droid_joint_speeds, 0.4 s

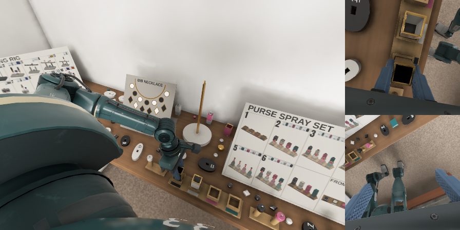R joints -21 137 35 116 -49 77 -137, 373 -242 413, 0 0 -100, 0 -100 0, 110. L joints 53 68 -89 116 68 -53 -24, 343 249 55, 6 -25 -97, -96 -27 0, 30. Torso joints 451. Base. Head 42 42. Camera 91 56 626, 55 50 -67, 67 -74 0

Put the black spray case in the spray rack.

[0.00, 0.00, 0.00, -0.01, 0.00, 0.01, 0.00, 0.00, 0.07, -0.03, -0.14, -0.05, -0.01, 0.08, 0.01, 0.99, -0.002, 0.000, 0.000, 0.000, 0.00, 0.00]
